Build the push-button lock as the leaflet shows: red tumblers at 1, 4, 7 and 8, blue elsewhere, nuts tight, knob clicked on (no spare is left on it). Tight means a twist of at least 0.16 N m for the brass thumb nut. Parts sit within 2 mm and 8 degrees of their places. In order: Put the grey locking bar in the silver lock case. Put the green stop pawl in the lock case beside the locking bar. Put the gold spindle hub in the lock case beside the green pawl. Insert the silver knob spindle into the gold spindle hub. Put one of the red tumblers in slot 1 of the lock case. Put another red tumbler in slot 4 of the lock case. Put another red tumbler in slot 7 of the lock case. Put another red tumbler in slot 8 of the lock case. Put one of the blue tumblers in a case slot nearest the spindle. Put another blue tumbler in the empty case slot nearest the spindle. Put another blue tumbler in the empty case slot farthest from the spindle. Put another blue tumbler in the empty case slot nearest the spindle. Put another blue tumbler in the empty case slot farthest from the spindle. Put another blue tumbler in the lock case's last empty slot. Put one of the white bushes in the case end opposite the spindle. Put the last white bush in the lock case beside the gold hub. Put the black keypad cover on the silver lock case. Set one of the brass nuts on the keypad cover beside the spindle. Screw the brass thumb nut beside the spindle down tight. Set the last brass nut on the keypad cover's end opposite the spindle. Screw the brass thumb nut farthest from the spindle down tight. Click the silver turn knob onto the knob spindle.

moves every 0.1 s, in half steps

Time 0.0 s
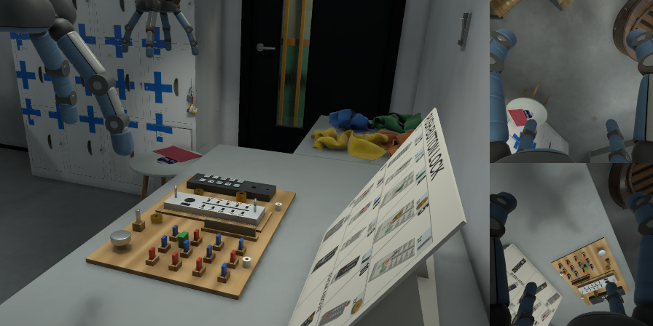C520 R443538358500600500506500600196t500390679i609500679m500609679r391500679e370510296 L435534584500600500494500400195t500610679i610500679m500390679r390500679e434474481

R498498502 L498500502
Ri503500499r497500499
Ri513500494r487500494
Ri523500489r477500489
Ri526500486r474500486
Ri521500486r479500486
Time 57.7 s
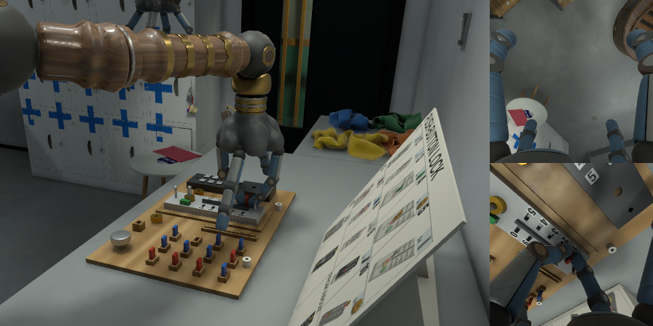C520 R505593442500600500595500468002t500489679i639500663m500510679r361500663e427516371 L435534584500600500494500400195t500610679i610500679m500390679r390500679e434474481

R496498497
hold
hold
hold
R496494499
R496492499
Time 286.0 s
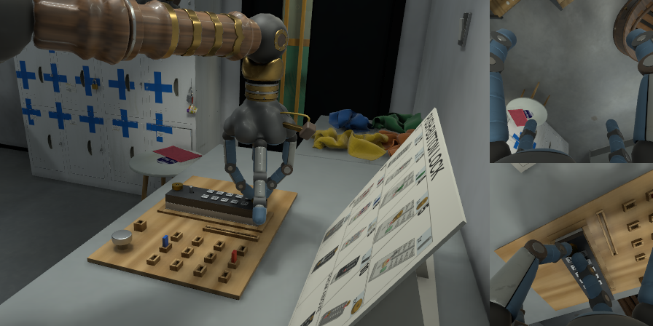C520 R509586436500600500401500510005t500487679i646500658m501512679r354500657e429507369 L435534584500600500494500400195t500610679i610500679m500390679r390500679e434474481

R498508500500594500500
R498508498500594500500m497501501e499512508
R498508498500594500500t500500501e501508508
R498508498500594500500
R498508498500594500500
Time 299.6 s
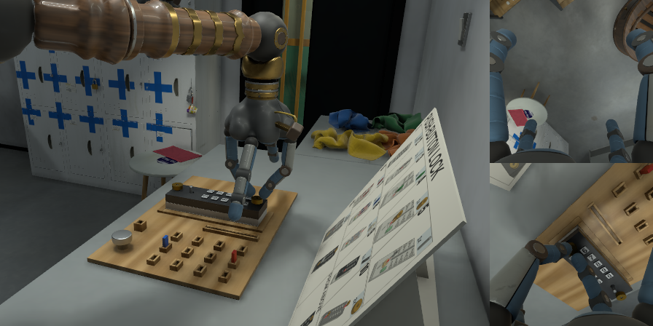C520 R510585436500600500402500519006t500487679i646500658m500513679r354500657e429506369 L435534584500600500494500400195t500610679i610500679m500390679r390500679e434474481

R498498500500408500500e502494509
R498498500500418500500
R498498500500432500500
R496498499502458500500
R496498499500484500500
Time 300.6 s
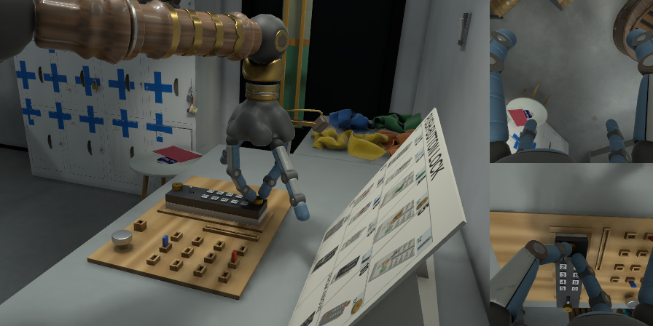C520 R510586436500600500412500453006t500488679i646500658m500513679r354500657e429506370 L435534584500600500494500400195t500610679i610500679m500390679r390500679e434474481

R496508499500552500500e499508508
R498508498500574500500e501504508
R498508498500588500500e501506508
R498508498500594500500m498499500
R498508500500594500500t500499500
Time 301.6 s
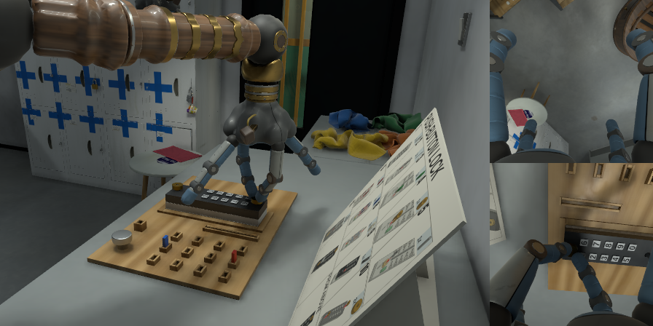C520 R509586436500600501455499589006t500487679i646500658m502513679r354500657e428509370 L435534584500600500494500400195t500610679i610500679m500390679r390500679e434474481

R498508498498594500500e498516510
R499508496498594500500e500512510
R499508496500594500500m496501501e502510511
R499508496500594500500m495501501
R499508496500594500500
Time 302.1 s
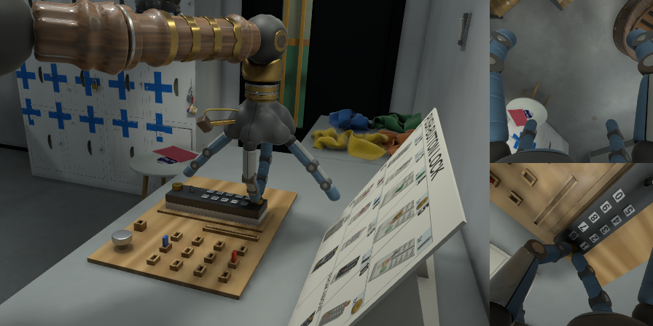C520 R510586436500600500541500591006t500487679i646500658m501512679r354500657e428511370 L435534584500600500494500400195t500610679i610500679m500390679r390500679e434474481

R499508496500594500500
R497508495498594500500e500510510
R497508495498594502500t500501500m495502501e500508512
R497508495500594502500e500512512
R497508495500594500500e499514508
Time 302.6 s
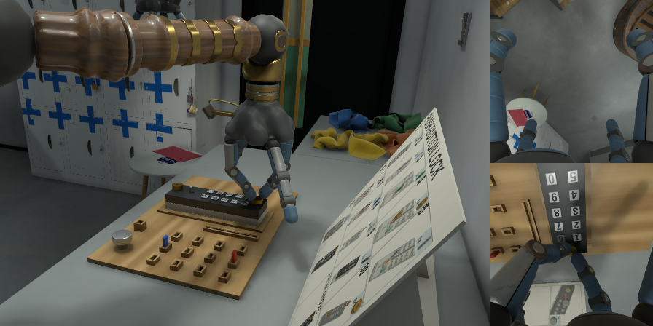C520 R510586436500600500597500526006t500487679i646500658m501512679r354500657e428513370 L435534584500600500494500400195t500610679i610500679m500390679r390500679e434474481

R497508495500594500500m495502501e500516510
R497508495500596500500e500514510
R497508495500596502500
R496508497500594502500m495502501
R496508497498594500500
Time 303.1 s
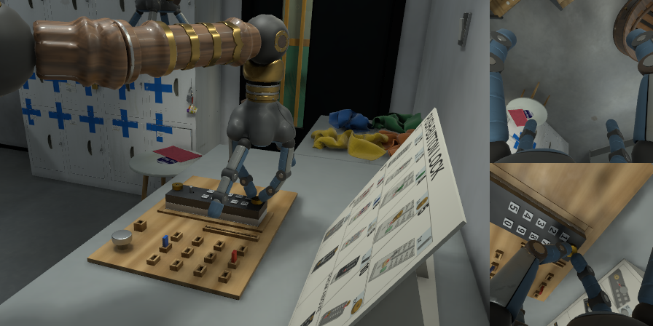C520 R510586436500600501581500441006t500487679i646500658m499512679r354500657e427517371 L435534584500600500494500400195t500610679i610500679m500390679r390500679e434474481

R494508497498594500500e498514510
R494508497500594500500e499512508
R494508497500594500500m497502501e500516512
R496508497500596502500e497518516
R496508497500596500500e497518514
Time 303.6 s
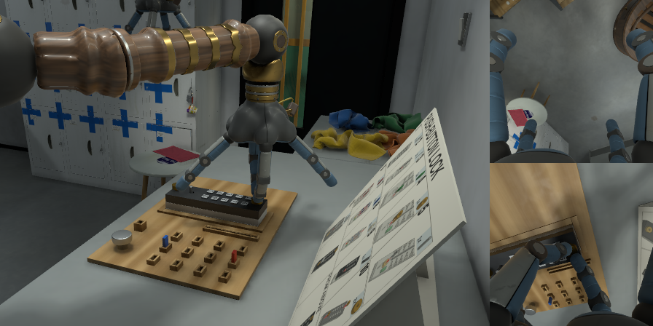C520 R510587436500600500504500400006t500487679i646500658m498512679r354500657e426520372 L435534584500600500494500400195t500610679i610500679m500390679r390500679e434474481

R496508499500588500500e498516512
R496508499500574500500m499503501e498514512
R496502499500548500500
R496494499
R496492497500484500500t500499500m500502501
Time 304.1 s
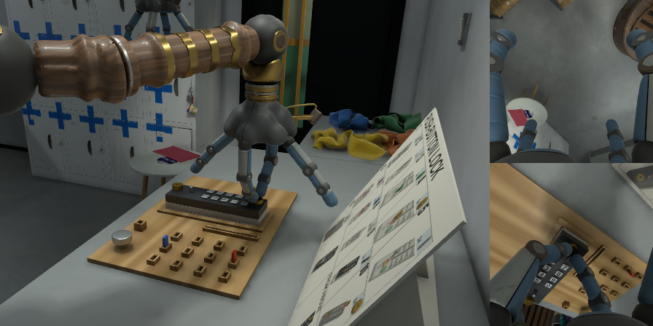C520 R510586436500600500451500413007t500488679i646500658m497514679r354500657e426522373 L436534584500600500494500400195t500610679i610500679m500390679r390500679e434474481

R496492497500454500500m502499500
R496496499500430500500
R498498500500412500500m502498499e506482503
R498498500500406500500
R498496498500406500500
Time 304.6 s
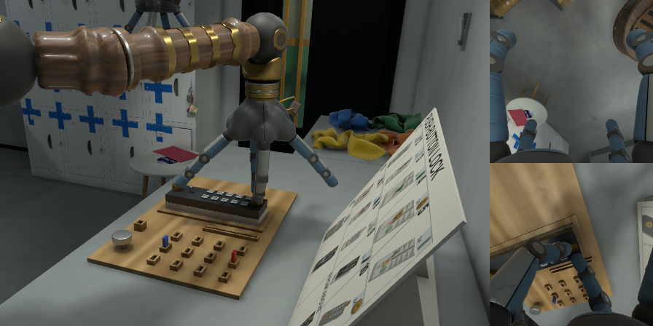C520 R510586436500600500517500401007t500487679i646500658m500513679r354500657e427519372 L435534584500600500494500400195t500610679i610500679m500390679r390500679e434474481

R496498499500406500500e506482503
R498500500500408500500
R498498500502408500500
R498498500502408500500
R498498498500408500500e505486507
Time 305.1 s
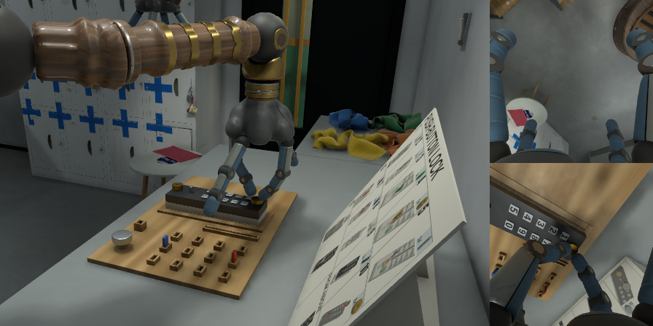C520 R510586436500600500588500452007t500487679i646500658m500513679r354500657e427516370 L435534584500600500494500400195t500610679i610500679m500390679r390500679e434474481

R496498499500408500500
R498498500500408500500
R498498500500408500500e503490507
R498498500500408500500
R498496498500408500500e504490509
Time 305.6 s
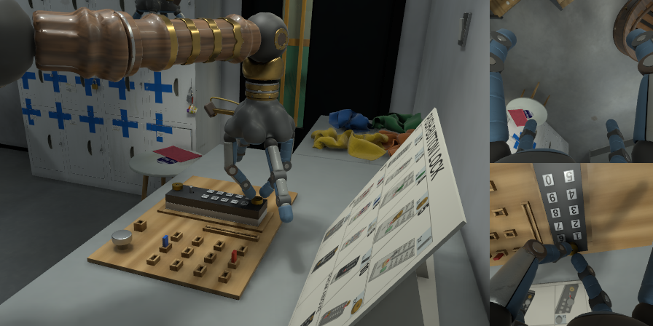C520 R510586436500600500593500537007t500487679i646500658m500513679r354500657e428513370 L435534584500600500494500400195t500610679i610500679m500390679r390500679e434474481

R496498499500408500500
R496498499500408500500e503488507
R498498500500406500500
R498496498500406500500
R496500499500408500500e501496506
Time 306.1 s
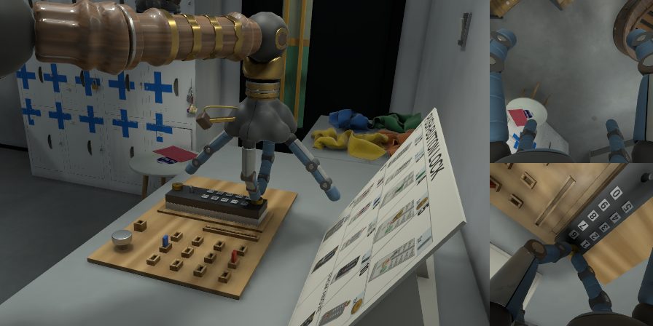C520 R510585436500600500529500596007t500487679i646500658m500513679r354500657e428510370 L435534584500600500494500400195t500610679i610500679m500390679r390500679e434474481

R498500500500408500500
R498498500500408500500e501490506
R498498500500408498500
R498496498500408498500
R496496497500408500500e504492509
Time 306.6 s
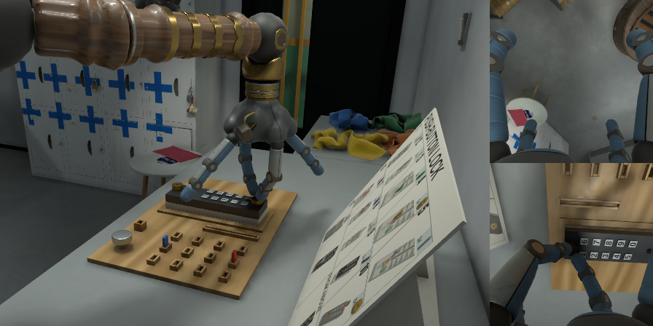C520 R510586436500600500444500583007t500487679i646500658m500513679r354500657e428508369 L435534584500600500494500400195t500610679i610500679m500390679r390500679e434474481

R496498499500408500500
R498498500500408500500
R498500500500408500500e501498508
R498498500500408500500
R498498500500408500500
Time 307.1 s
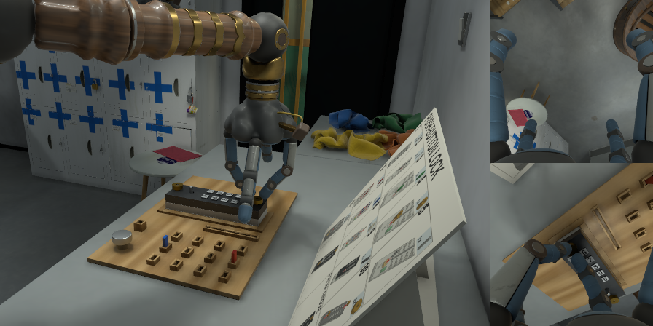C520 R510586435500600500400500508007t500487679i646500658m500513679r354500657e429506369 L435534584500600500494500400195t500610679i610500679m500390679r390500679e434474481

R496498499500414500500e502496509
R496498499500424498500
R498496498502446498500
R498498498502476500500
R498498498500494500500
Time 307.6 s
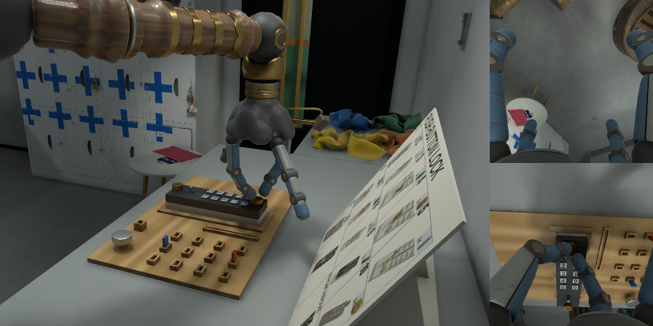C520 R510586435500600500412500452007t500487679i646500658m500513679r354500657e429506369 L435534584500600500494500400195t500610679i610500679m500390679r390500679e434474481

hold
hold
R496506499
R496514499500506500500
R498512500500526500500
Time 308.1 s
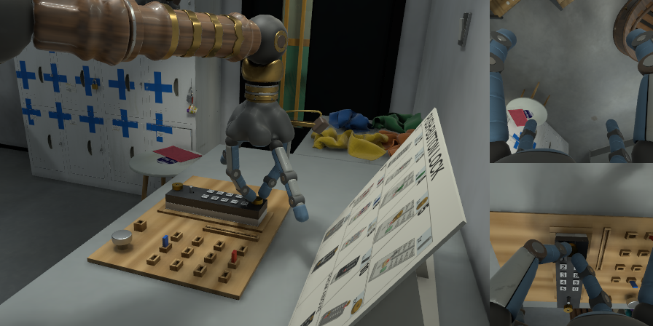C520 R510587436500600500411500455007t500487679i646500658m500513679r354500657e429506369 L435534584500600500494500400195t500610679i610500679m500390679r390500679e434474481

R498508500500548500500e502506513
R498508498500570500500e502504511
R498508498500584500500e501508508
R498508498500590500500t500500501e502510511
R498508498500590500500m499499501
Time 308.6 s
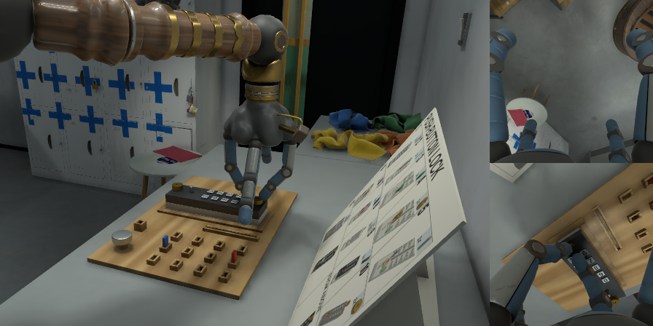C520 R510587436500600500403500525006t500488679i646500658m501514679r354500657e429507369 L435534584500600500494500400195t500610679i610500679m500390679r390500679e434474481

R498508498500590500500
R496508497500592500500m498499500
R498510498500592500500m498499500e502508511
R498510498500588500500
R498508498500576500500
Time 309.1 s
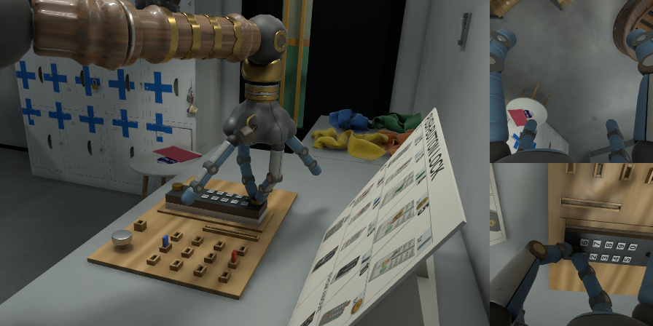C520 R510587436500600500453500589006t500488679i646500658m501513679r354500657e428509369 L435534584500600500494500400195t500610679i610500679m500390679r390500679e434474481

R498508498500560500500t500499500m497499500
R498510498500536500500
Rm495499500
hold
Rm494500500
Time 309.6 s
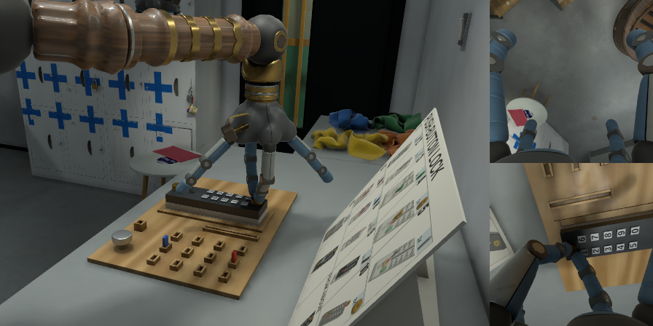C520 R510587436500600501474499596005t500487679i646500658m502512679r354500657e428510369 L435534584500600500494500400195t500610679i610500679m500390679r390500679e434474481

R496508497498504500500
R496508497498522500500m493500500
R499508496500540500500e504502511
R499508496500546500500t500499501
R499506496500546500500m493500500
